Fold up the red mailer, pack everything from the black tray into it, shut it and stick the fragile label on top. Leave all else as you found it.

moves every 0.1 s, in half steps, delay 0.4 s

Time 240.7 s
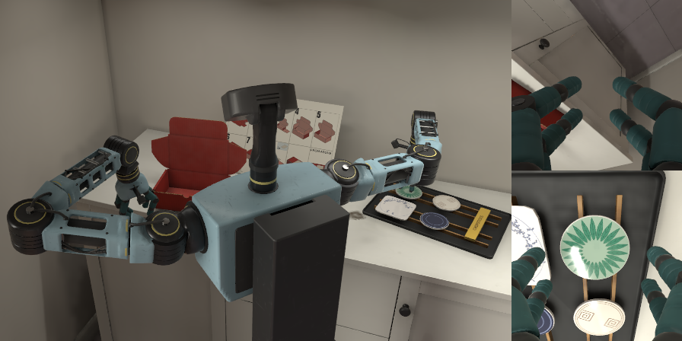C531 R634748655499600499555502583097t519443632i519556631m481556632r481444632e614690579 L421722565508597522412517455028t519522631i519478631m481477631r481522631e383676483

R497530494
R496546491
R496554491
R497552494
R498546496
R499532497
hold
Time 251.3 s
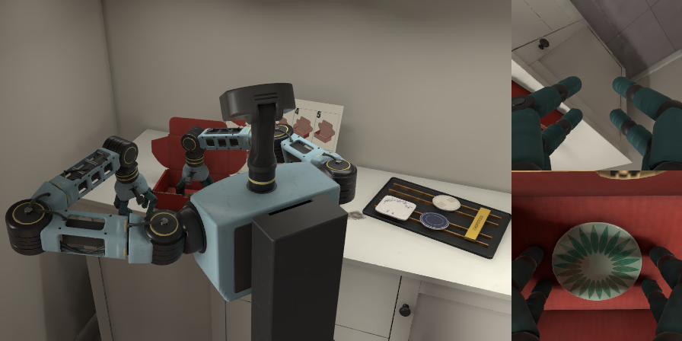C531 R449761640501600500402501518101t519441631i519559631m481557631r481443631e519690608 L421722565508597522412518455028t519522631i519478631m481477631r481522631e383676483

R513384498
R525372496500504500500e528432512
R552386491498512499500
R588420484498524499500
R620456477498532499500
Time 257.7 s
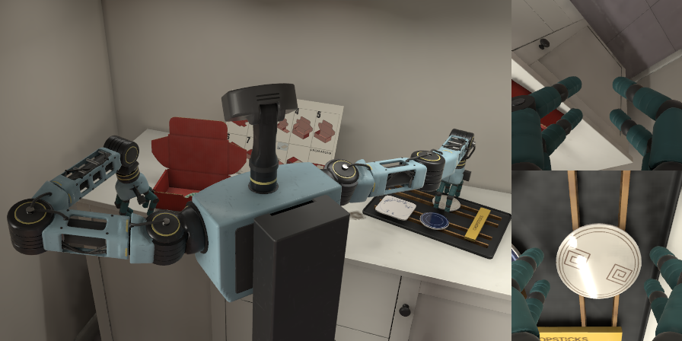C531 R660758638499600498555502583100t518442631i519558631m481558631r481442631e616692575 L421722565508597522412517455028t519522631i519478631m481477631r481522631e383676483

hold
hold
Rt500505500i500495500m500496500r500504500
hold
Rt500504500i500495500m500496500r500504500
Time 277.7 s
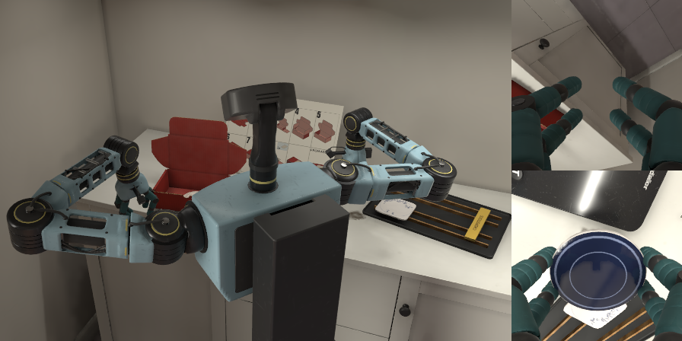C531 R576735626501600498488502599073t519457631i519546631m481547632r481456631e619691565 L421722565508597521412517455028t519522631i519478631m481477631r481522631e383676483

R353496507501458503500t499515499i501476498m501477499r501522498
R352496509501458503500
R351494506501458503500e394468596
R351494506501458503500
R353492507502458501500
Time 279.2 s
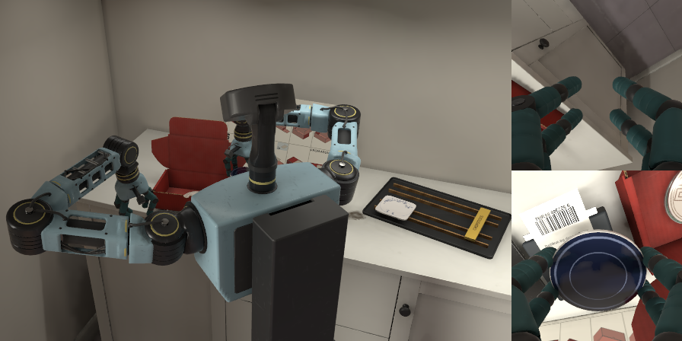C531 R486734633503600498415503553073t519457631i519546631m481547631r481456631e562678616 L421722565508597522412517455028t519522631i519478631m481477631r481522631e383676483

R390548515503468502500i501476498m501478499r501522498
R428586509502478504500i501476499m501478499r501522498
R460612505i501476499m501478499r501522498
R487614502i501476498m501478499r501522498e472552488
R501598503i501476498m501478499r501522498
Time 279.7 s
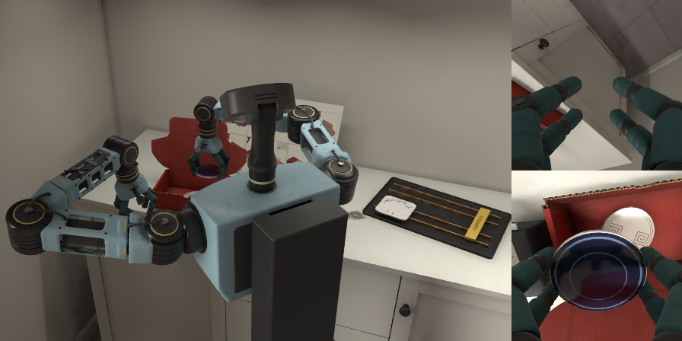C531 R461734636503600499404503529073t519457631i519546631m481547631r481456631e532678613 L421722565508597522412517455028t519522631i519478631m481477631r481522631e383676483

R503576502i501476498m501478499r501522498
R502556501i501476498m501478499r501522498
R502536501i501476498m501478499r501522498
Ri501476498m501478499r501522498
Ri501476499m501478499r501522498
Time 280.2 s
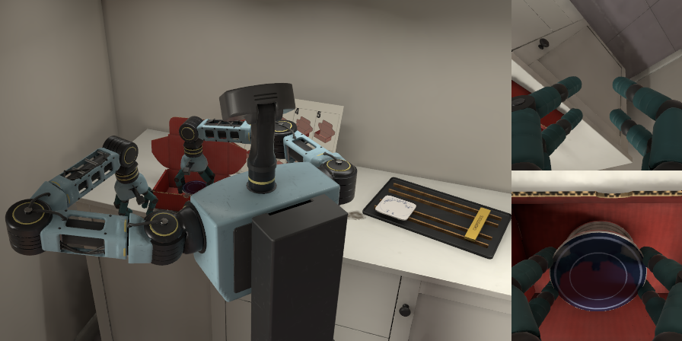C531 R449753638502600499402502518073t519457631i519546631m481547631r481456631e520688609 L421722565508597522412518455028t519522631i519478631m481477631r481522631e383676483

Ri501476499m501478499r501522498
Ri501476499m501477499r501522498
Ri501476498m501477499r501522498
R502500501500500500500i501476498m501477499r501522498
Ri501476498m501477499r501522498
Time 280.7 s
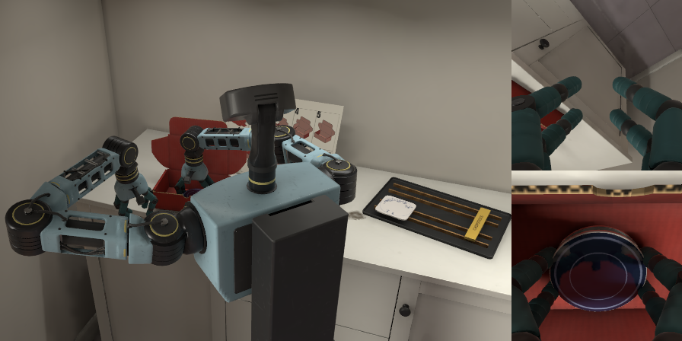C531 R448760638501600500402501518073t519457631i519546631m481547631r481456631e519691608 L421722564508597522412518455028t519522631i519478631m481477631r481522631e383676483

Ri501476499m501477499r501522498
Ri501476499m501478499r501522498
Ri501476499m502478499r501522498
R503498499i501476498m502478499r501522498
Ri502476498m502478499r502522498
Ri502476499m502478499r502522498
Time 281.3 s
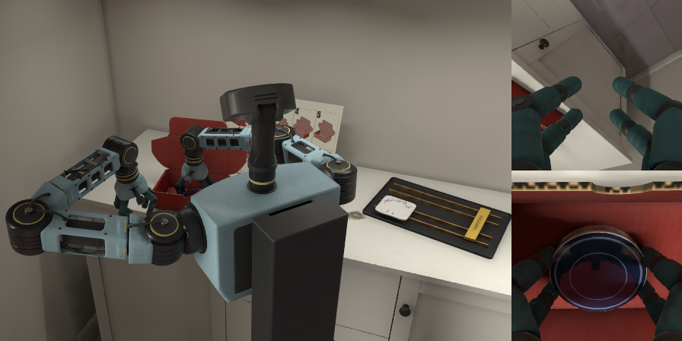C531 R448760638501600500402501518073t519457631i519546631m481547631r481456631e519691608 L421722565508597522412518455028t519522631i519478631m481477631r481522631e383676483

Ri502476499m502478499r502522498
Ri502476499m502478499r502522498
Ri502476498m502478499r502522498
Rt499514500i502476498m502478499r502522498
Ri502476498m502478499r502522498
Ri502476499m502478499r502522498
Rt499509500i501484500m501485500r501514500
Rt500502500i500496500m500497500r500503500
Rt500499500i500501500m500502500r500498500
Rt500497500i500503500m500503500r500497500
Rt500492500i500506500m500506500r500494500
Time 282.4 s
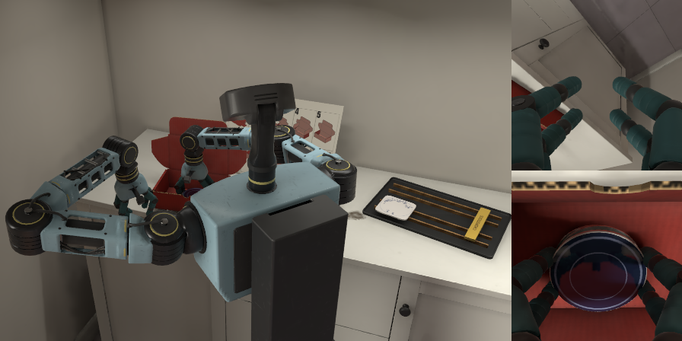C531 R448760639501600500402501518074t519456631i519547631m481548631r481455631e519691608 L421722565508597522412518455028t519522631i519478631m481477631r481522631e383676483

Rt500479499i500519499m500518499r500481499
Rt500480499m500516499r500480499
Rt500488500i500512500m500510500r500486500
Ri500503500r500495500
hold
R504494498
R505480499501500498500
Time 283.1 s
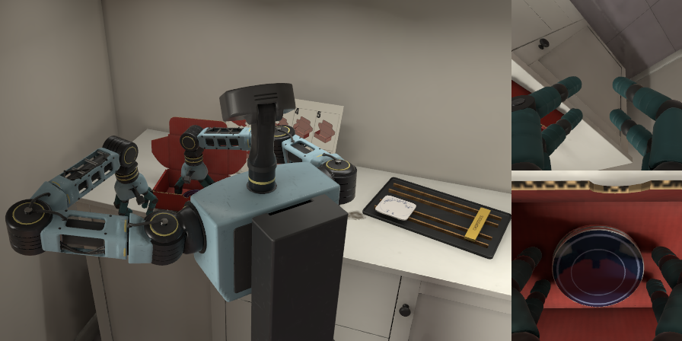C531 R448760639501600500402501518110t519437631i519563631m481564631r481439631e519691608 L421722565509597522412518455028t519522631i519478631m481477631r481522631e383676483

R505456499
R505420499
R509390496500502500500
R525376493498508499500
R551386488498514499500e556442523
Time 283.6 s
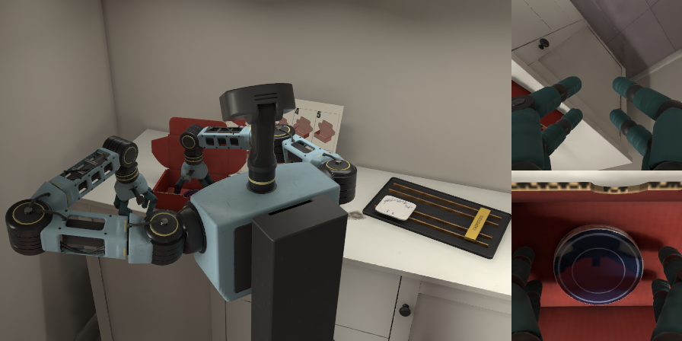C531 R448758639501600500402501518112t519434631i519566631m481566631r481434631e519691608 L421722565509597522412518455028t519522631i519478631m481477631r481522631e383676483

R586416483498528499500e594450534
R620450480500540500500
R642476478498548499500
R653490475498550499500
R656496475497552498500
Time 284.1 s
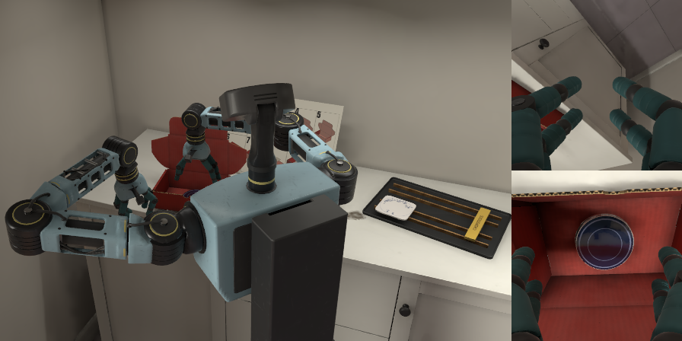C531 R452738638502600501402501522112t519434631i519566631m481566631r481434631e524682611 L421722565509597522412518455028t519522631i519478631m481477631r481522631e383676483

R657498476497552498500
R659498481497554498500e650500481
R660498487498554499500
R662500492498552499500
R662502497497552498500
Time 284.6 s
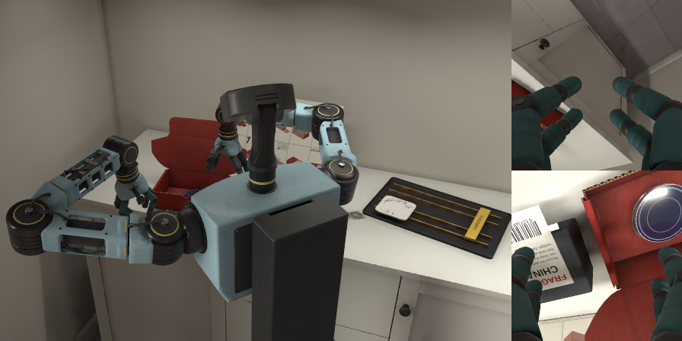C531 R479733634501600501414500552112t519434631i519566631m481566631r481434631e553677616 L421722565509597522412518455028t519522631i519478631m481477631r481522631e383676483

R661504501497552498500
R660504503497554498500
R658508504498554496500
R658508504499554497500
R655508507499552497500
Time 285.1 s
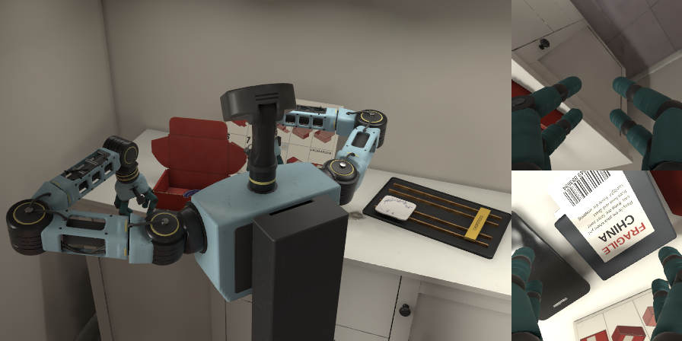C531 R510733633500600500438500578112t519434631i519566631m481566631r481434631e583679610 L421722565509597522412518455028t519522631i519478631m481477631r481522631e383676483

R655508507499552497500
R655508507498552499500
R657510508499554497500e554528407
R658512506499554497500
R657516501499552497500
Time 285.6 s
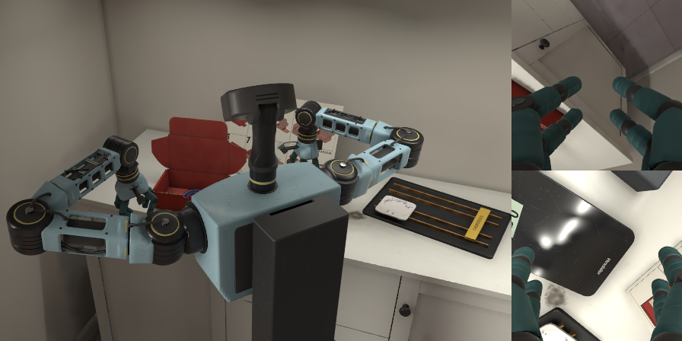C531 R541734634500600499469501595112t519434631i519566631m481566631r481434631e605684593 L421722565509597522412518455028t519522631i519478631m481477631r481522631e383676483

R656522491499552497500
R654526481499552497500
R654532474499554497500e521522415
R652536470499554497500e516524417
R652540470501552498500
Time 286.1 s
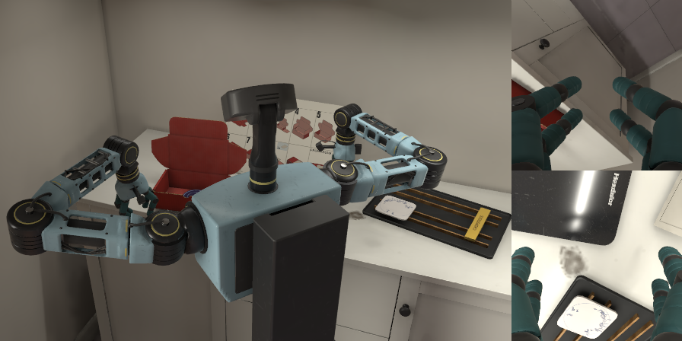C531 R572737636500600498504502600112t519434631i519566631m481566631r481434631e616689574 L421722565508597522412518455028t519522631i519478631m481477631r481522631e383676483

R643540472501550498500
R621534475501542498500
R591524479499532497500
R556512486
R528506491499510497500
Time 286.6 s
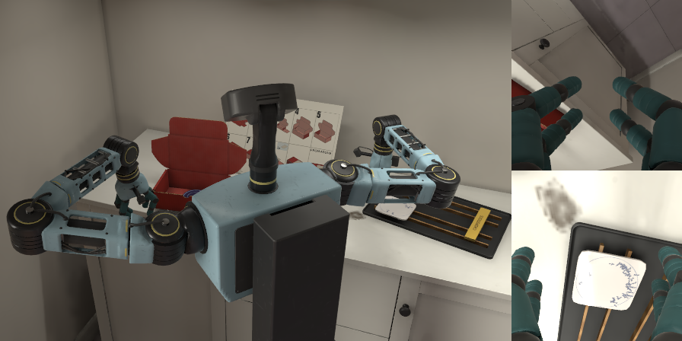C531 R602743632499600498539502592112t519434631i519566631m481566631r481434631e620694558 L421722565508597522412518455028t519522631i519478631m481477631r481522631e383676483

hold
hold
hold
hold
R498512499
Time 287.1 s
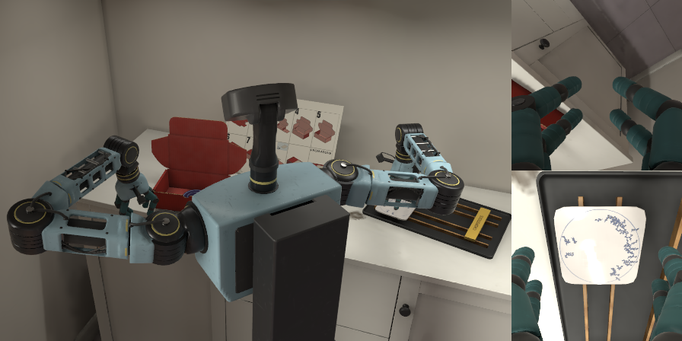C531 R617747629499600498554502584112t519434631i519566631m481566631r481434631e621694551 L421722565508597522412517455028t519522631i519478631m481477631r481522631e383676483

R497528501
R496542502
R497550501
R498548499e499510502
R500542500
R503526506
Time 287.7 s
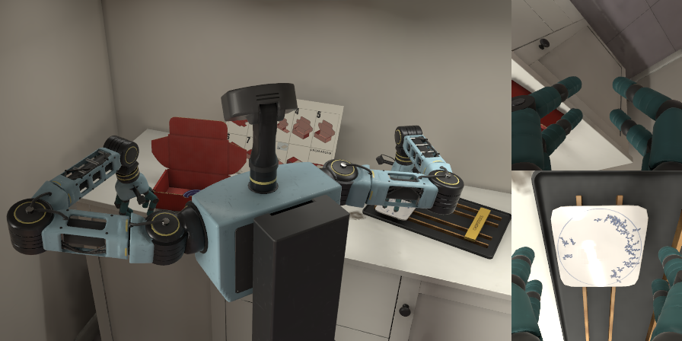C531 R617750629500600498555502584112t519434631i519566631m481566631r481434631e621694551 L421722565508597522412517455028t519522631i519478631m481477631r481522631e383676483

R507514511
R510506515
R510504515
R507506511
R506508506
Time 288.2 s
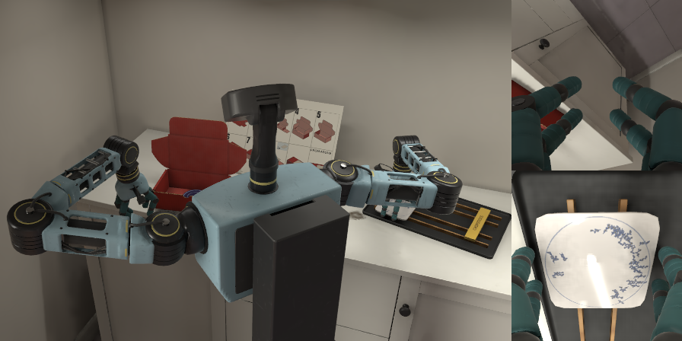C531 R617758630500600498555502584112t519434631i519566631m481566631r481434631e621695553 L421722565508597522412517455028t519522631i519478631m481477631r481522631e383676483

Rr500501500
hold
hold
R499500497t499501500
hold
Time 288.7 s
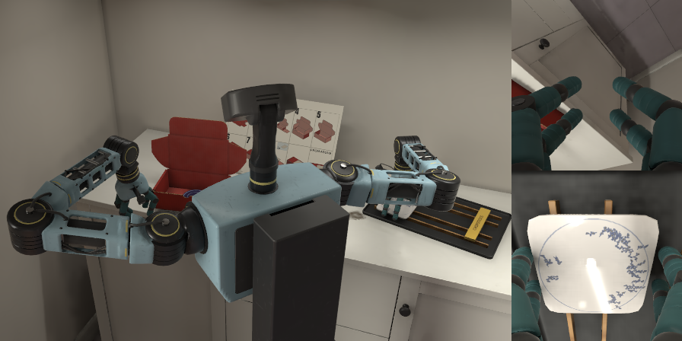C531 R618760633500600498555502584112t519433631i519566631m481566631r481433631e620695556 L421722565508597522412518455028t519522631i519478631m481477631r481522631e383676483

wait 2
Ri500494500m500495499r500506500
hold
Ri500494500r500499500
Ri500500501m500495500r500498500
Rt500508502i500488503m500489503r500514503
Rt500516505i500475504m500476505r500528505
Rt500523505i500464502m500465503r500538503
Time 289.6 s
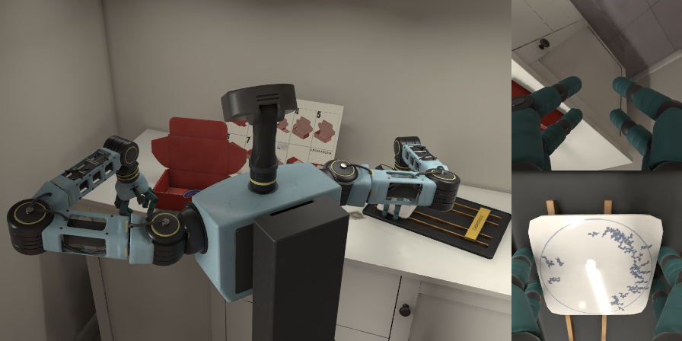C531 R618760633500600498555502584112t518434631i519562631m481563631r481437631e620695556 L421722565508597522412517455028t519522631i519478631m481477631r481522631e383676483

Ri500464502
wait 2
R501494498
R500484500
R499468497
R498450496
R498434496
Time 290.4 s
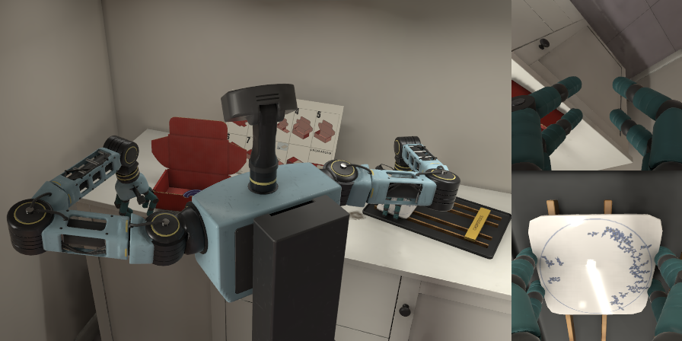C531 R618760633500600498555502584105t518438632i519559632m481560632r481439631e620695556 L421722565508597522412518455028t519522631i519478631m481477631r481522631e383676483

R499428497
R499442497
hold
hold
hold
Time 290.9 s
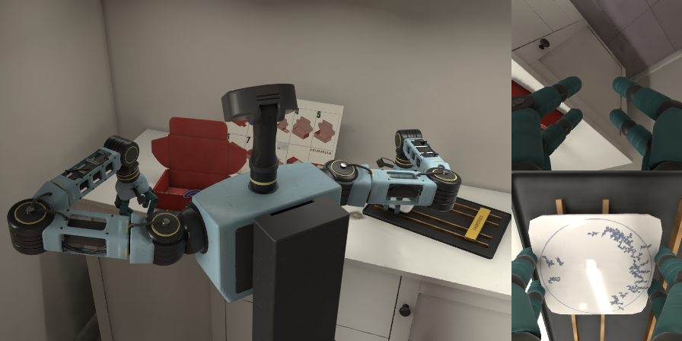C531 R618753633500600498555502584105t518438632i519559632m481560632r481439631e621694555 L421722565508597522412517455028t519522631i519478631m481477631r481522631e383676483

hold
R476490498500492500500e499506502
R450484499500482500500e499504506
R412474500500470500500e497504517
R385468503500460500500
R365464505500454500500
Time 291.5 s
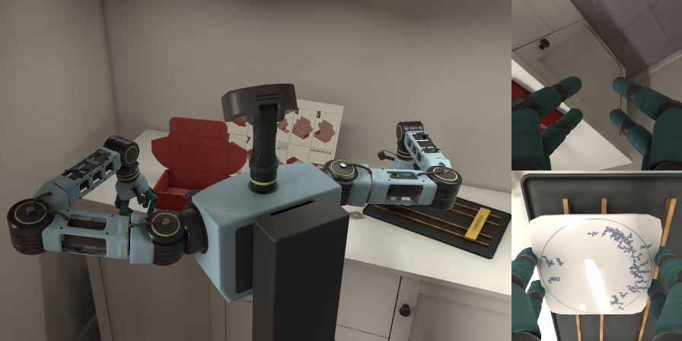C531 R618747633500600498555502584105t518438632i519559632m481560632r481439631e621693555 L421722565508597521412517455028t519522631i519478631m481477631r481522631e383676483

R357462507499452502500
R353464507501452503500
R351466506501450503500
R351470502499450502500
R351474497499450502500
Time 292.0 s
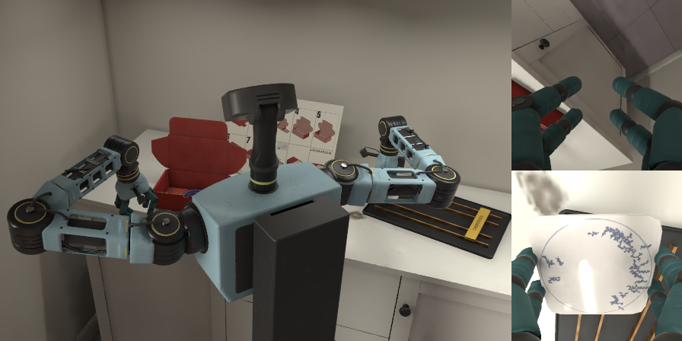C531 R602743634501600498537502593105t518438632i519559632m481560632r481439631e620693558 L421722565508597521412517455028t519522631i519478631m481477631r481522631e383676483

R350480492499450502500
R350486487499450502500
R349488482499450502500
R348490479501450503500
R345492480501450503500
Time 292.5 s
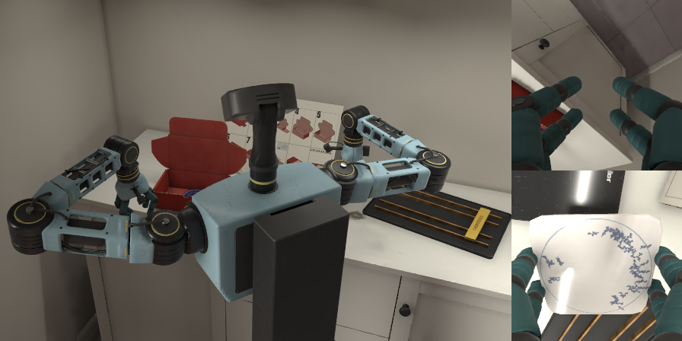C531 R573737635501600498505502600105t518438632i519559632m481560632r481439631e617689572 L421722565508597521412517455028t519522631i519478631m481477631r481522631e383676483

R344494481501450503500e415472594
R345492484499450502500e404468594
R348490483499450502500e393468588
R348490483499450502500e384470581
R347490481501450503500e376472571
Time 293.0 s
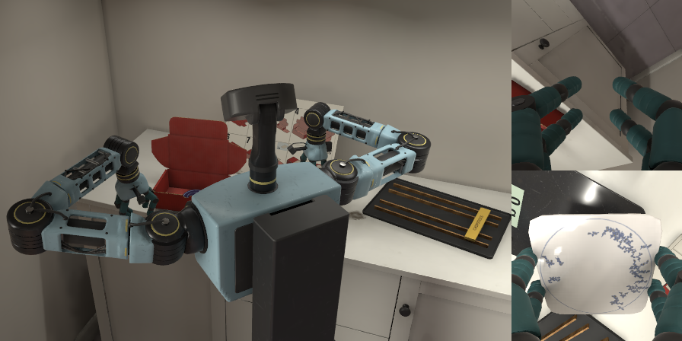C531 R543735633502600499471502596105t518438632i519559632m481560632r481439631e607685590 L421722565508597522412517455028t519522631i519478631m481477631r481522631e383676483

R345492484501450503500e367474562
R346494491501450503500
R348498502501450503500
R350500512501450503500
R351502525501450503500
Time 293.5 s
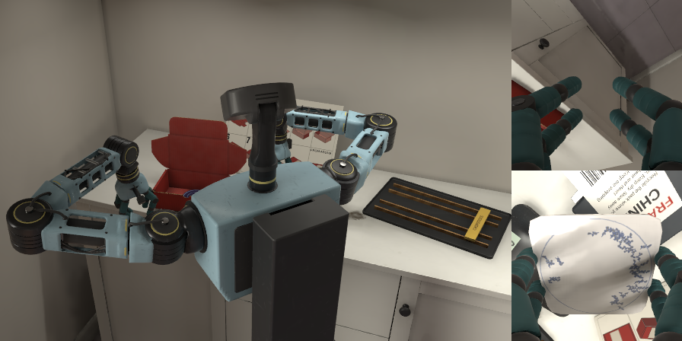C531 R512734630503600498441503581105t518438632i519559632m481560632r481439631e586679608 L421722565508597521412517455028t519522631i519478631m481477631r481522631e383676483

R352502532501450503500
R352504536501450503500
R354506536502450504500
R360516534502452504500
R374530531502456504500
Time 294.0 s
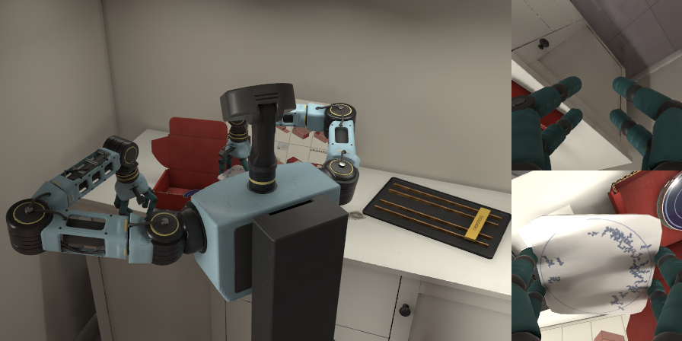C531 R483733631503600499417503556105t518438632i519559632m481560632r481439631e558677616 L421722565508597522412517455028t519522631i519478631m481477631r481522631e383676483

R409564521502468504500e379534450
R446596513
R478604506
R495596504
R502576501
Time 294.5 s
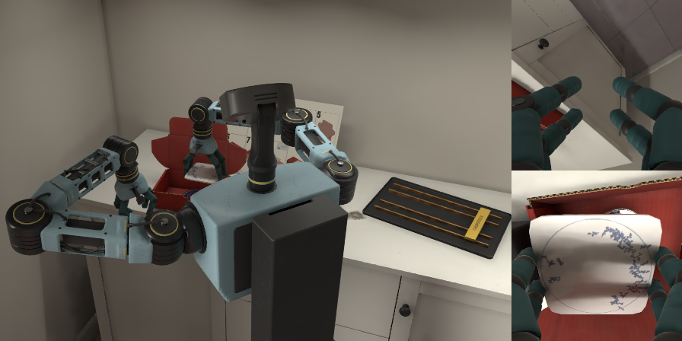C531 R454736638503600498403503526105t518438632i519559632m481560632r481439631e527680612 L421722565508597522412517455028t519522631i519478631m481477631r481522631e383676483

R503560499
R502538497
R504520498t500519504i500463502r500536503
hold
hold
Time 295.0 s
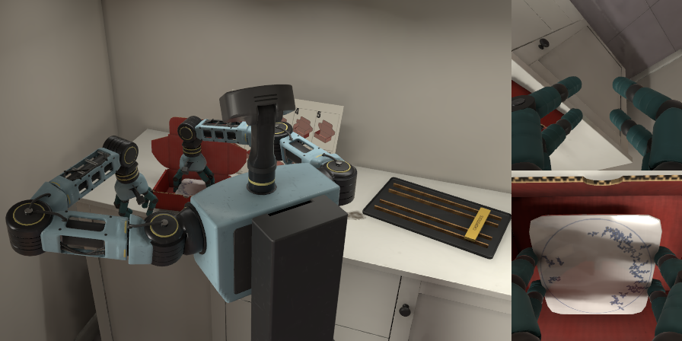C531 R447754640502600499402502518105t518438632i519559632m481560632r481439631e517689607 L421722565508597522412518455028t519522631i519478631m481477631r481522631e383677483

Rt500514503i500473503m500474503r500527504
Rt500505501i500491502m500491502r500509502
Rt500499500i500501500m500501500r500499500
Ri500503500m500503500r500498500
R504500498
hold
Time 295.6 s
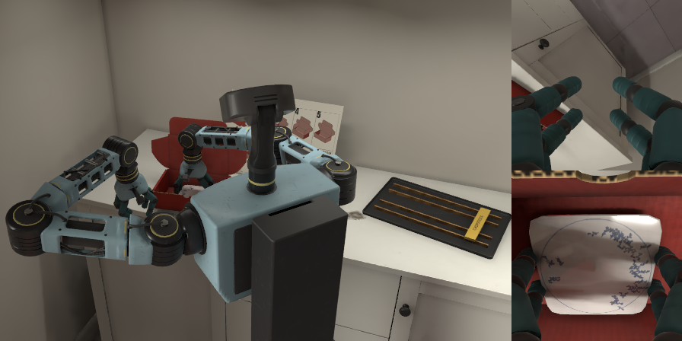C531 R447759640502600500402502518106t518437632i519560632m481560632r481438631e517691606 L421722565509597522412518455028t519522631i519478631m481477631r481522631e383677483

R503496499
R503480499
R504456498
R504418498t500502500
R511390497t500501500i500502500m500502500r500499500
R534382490t500498500e543438522
R564394482500502500500t500497499i500502500m500502500r500499500
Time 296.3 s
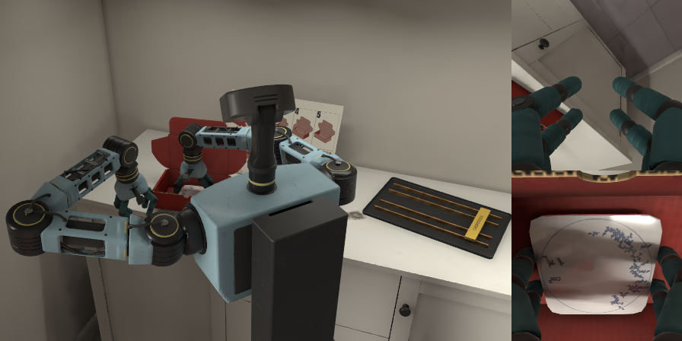C531 R447758640502600500402502518111t518436632i519563631m481563631r481436631e517691607 L421722565509597522412518455028t519522631i519478631m481477631r481522631e383677483

R600424470500504500500r500499500
R629456464498506499500i500501500m500501500
R649478459498508499500t500499500
R654488458497508498500e656488519
R654494458497508498500
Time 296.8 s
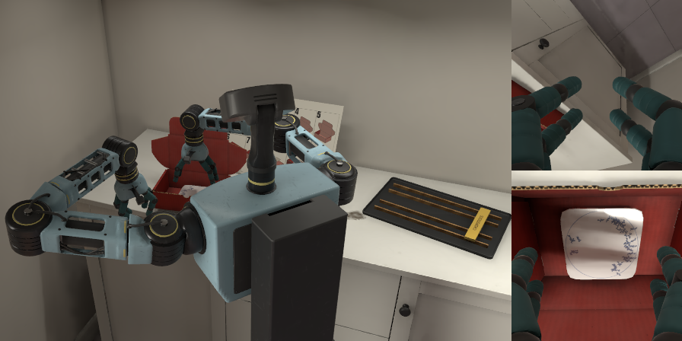C531 R449742639501600500402501518112t518436632i519565631m481565631r481435631e524681610 L420722565509597522412518455028t519522631i519478631m481477631r481522631e383676483

R653496459497508498500
R655500465498508496500
R657500473498508496500
R658502483498508496500
R658504490497508498500
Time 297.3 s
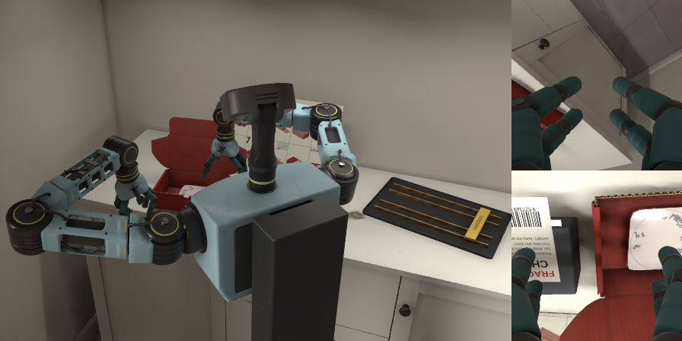C531 R477734632501600501403500523112t518434631i519566631m481566631r481434631e554677616 L421722565509597522412518455028t519522631i519478631m481477631r481522631e383676483

R660506496498508499500
R661506501498508499500
R662506504499508497500
R661504506498508496500
R658504504498508496500
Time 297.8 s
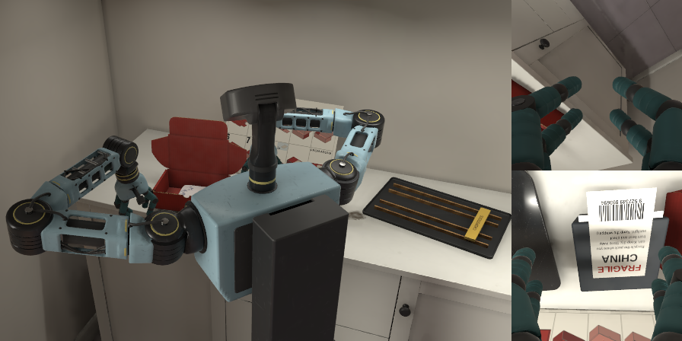C531 R507734627501600501404501528112t518434631i519566631m481566631r481434631e584679609 L421722565509597522412518455028t519522631i519478631m481477631r481522631e383676483

R655504504499508497500
R655504504499508497500e564530394
R656504502499508497500e552532398
R657506501499508497500e545530399
R657508501499508497500e534528406
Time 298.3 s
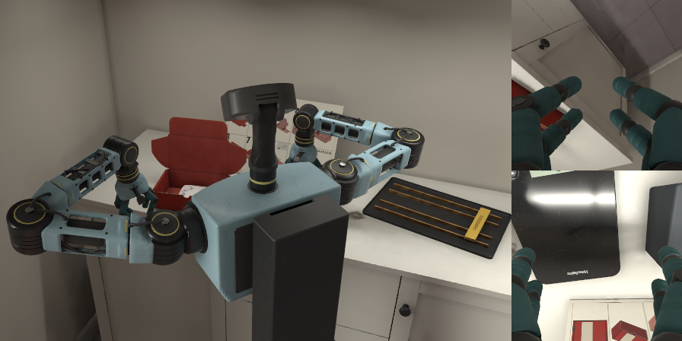C531 R538735628501600500406500533112t518434631i519566631m481566631r481434631e607685590 L421722565509597522412518455028t519522631i519478631m481477631r481522631e383676483

R659508497499508497500
R659508493499508497500
R659510486499508497500
R658512478499508497500e510516423
R656514470499508497500
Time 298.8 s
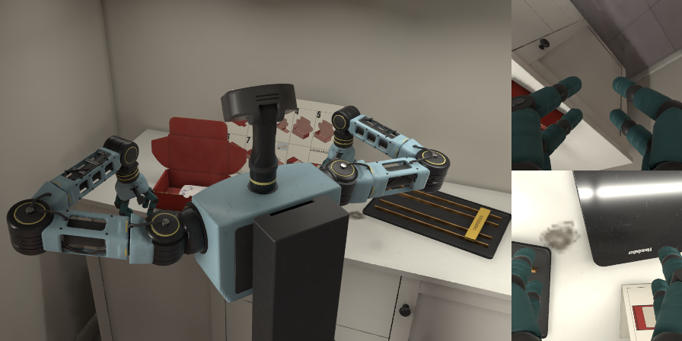C531 R569736629501600500407501538112t518434631i519566631m481566631r481434631e618690570 L421722565508597522412518455028t519522631i519478631m481477631r481522631e383676483

R653518464499508497500
R652518461501508498500
R653518459502508497500e500506449
R654518458502508497500e499502458
R652518457499510497500e498504471
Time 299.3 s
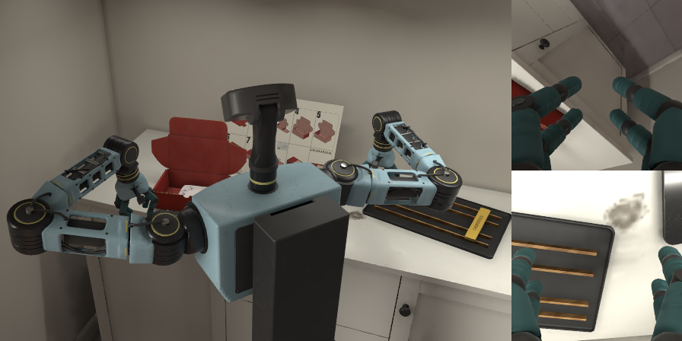C531 R599738626501600500409501542112t518434631i519566631m481566631r481434631e621694554 L421722565508597522412518455028t519522631i519478631m481477631r481522631e383676483

R652518457499510497500
R651518458499508497500
R651520458500508496500
R650520460500508496500
R649518459500508496500
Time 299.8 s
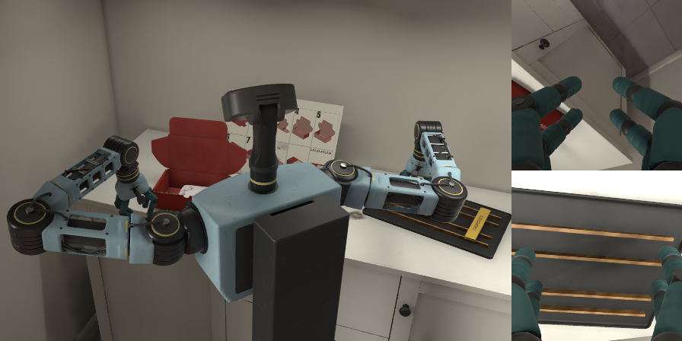C531 R629741619500600500412500547112t518434631i519566631m481566631r481434631e621695544 L421722565508597522412518455028t519522631i519478631m481477631r481522631e383676483

R644518459500508496500
R624514466
R598510471500506496500
R560504480
hold
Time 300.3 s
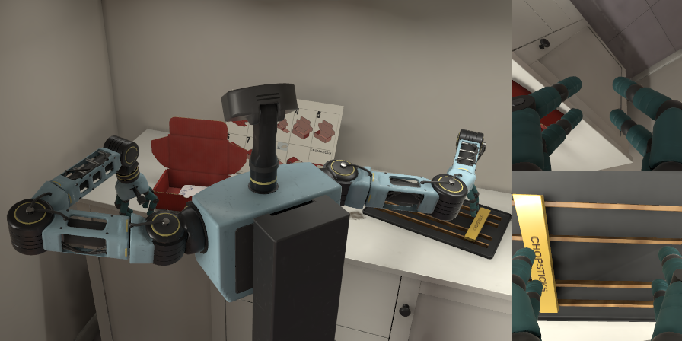C531 R655745612500600500414500552112t518434631i519566631m481566631r481434631e621694546 L421722565508597522412518455028t519522631i519478631m481477631r481522631e383676483

R513498494
hold
hold
hold
R497516501498500499500t500506500i500494500m500494500r500506500
